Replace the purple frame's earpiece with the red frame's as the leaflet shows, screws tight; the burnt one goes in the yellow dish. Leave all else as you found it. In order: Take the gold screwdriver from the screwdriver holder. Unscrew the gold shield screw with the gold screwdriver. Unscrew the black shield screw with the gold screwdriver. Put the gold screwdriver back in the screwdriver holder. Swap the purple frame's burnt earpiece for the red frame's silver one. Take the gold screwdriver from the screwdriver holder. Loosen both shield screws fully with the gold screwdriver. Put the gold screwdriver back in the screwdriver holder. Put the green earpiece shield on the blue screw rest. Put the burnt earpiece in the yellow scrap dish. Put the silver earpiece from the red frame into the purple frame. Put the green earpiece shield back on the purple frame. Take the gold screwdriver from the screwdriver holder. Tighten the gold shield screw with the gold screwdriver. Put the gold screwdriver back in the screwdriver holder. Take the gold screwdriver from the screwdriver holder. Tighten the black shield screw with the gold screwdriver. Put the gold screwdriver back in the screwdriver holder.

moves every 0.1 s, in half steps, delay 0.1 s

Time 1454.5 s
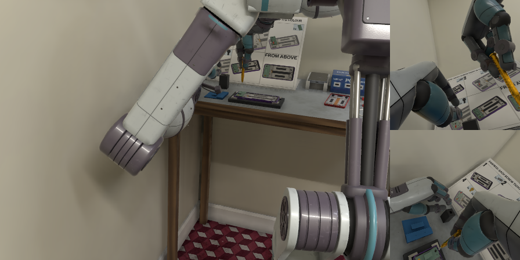C523 R546583609500600507460493592000t522546653i524569655m509556579e669506565 L524593630545536582504591458000t522455654i525429655m509445593e465603468

R502502501498458503500
R500502503498466503500
R500500503498474503500
R500500503496482502500
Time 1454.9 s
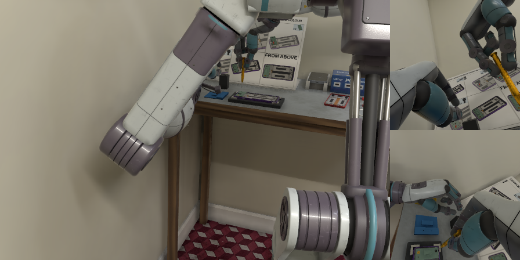C523 R546583609497600507433493574000t522546653i524569655m509556579e675503563 L524593630545536582504591458000t522455654i525429655m509445593e465603468

R500502500497492500500
hold
hold
hold
